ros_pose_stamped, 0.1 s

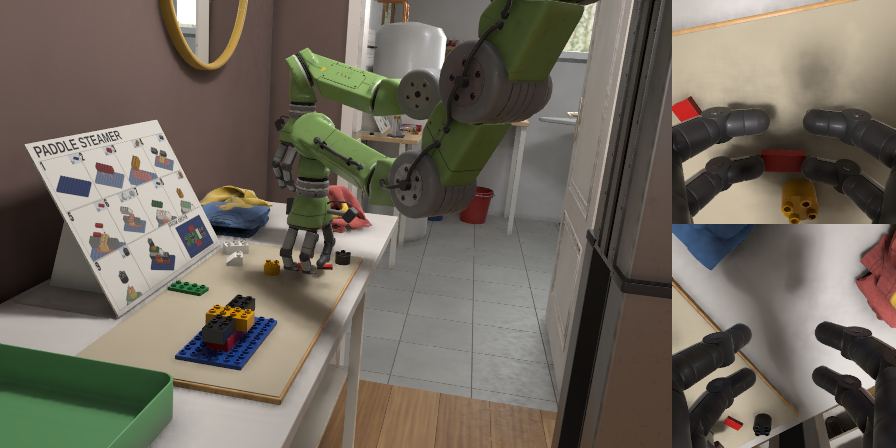R 520 -392 136, 0 0 -100, -57 -82 0, 44, tips 19 -30 146, 18 30 147, -18 29 147, -18 -30 146. L 427 -129 26, 1 -1 -100, 20 98 0, 20, tips 19 19 129, 18 -17 128, -18 -21 130, -18 20 130. Base. Camera 167 985 433, 18 -95 -26, -98 -20 6
right_pose: {position: {x: 0.5204, y: -0.3916, z: 0.1356}, orientation: {x: -0.954, y: 0.300, z: 0.000, w: 0.001}}
right_gripper: {position: 0.0435}
right_thumb: {thumb_x: 0.0185, thumb_y: -0.0297, thumb_z: 0.1463}
right_index: {index_x: 0.0184, index_y: 0.0298, index_z: 0.1468}
right_middle: {middle_x: -0.0184, middle_y: 0.0292, middle_z: 0.1466}
right_ring: {ring_x: -0.0184, ring_y: -0.0301, ring_z: 0.1462}
left_pose: {position: {x: 0.4271, y: -0.1289, z: 0.0261}, orientation: {x: 0.100, y: 0.995, z: -0.002, w: 0.004}}
left_gripper: {position: 0.0197}
left_thumb: {thumb_x: 0.0186, thumb_y: 0.0188, thumb_z: 0.1289}
left_index: {index_x: 0.0184, index_y: -0.0169, index_z: 0.1283}
left_middle: {middle_x: -0.0184, middle_y: -0.0209, middle_z: 0.1302}
left_ring: {ring_x: -0.0184, ring_y: 0.0205, ring_z: 0.1299}
base: {forward: 0.0000, left: 0.0000, turn_left: 0.000}

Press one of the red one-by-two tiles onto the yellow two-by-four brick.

right_pose: {position: {x: 0.5202, y: -0.3913, z: 0.1357}, orientation: {x: -0.954, y: 0.300, z: 0.000, w: 0.001}}
right_gripper: {position: 0.0437}
right_thumb: {thumb_x: 0.0185, thumb_y: -0.0298, thumb_z: 0.1463}
right_index: {index_x: 0.0184, index_y: 0.0294, index_z: 0.1461}
right_middle: {middle_x: -0.0184, middle_y: 0.0287, middle_z: 0.1459}
right_ring: {ring_x: -0.0184, ring_y: -0.0304, ring_z: 0.1457}
left_pose: {position: {x: 0.4273, y: -0.1032, z: 0.0486}, orientation: {x: 0.094, y: 0.996, z: -0.002, w: 0.003}}
left_gripper: {position: 0.0124}
left_thumb: {thumb_x: 0.0187, thumb_y: 0.0154, thumb_z: 0.1279}
left_index: {index_x: 0.0184, index_y: -0.0123, index_z: 0.1272}
left_middle: {middle_x: -0.0184, middle_y: -0.0127, middle_z: 0.1272}
left_ring: {ring_x: -0.0184, ring_y: 0.0120, ring_z: 0.1263}
base: {forward: -0.0001, left: 0.0000, turn_left: 0.000}
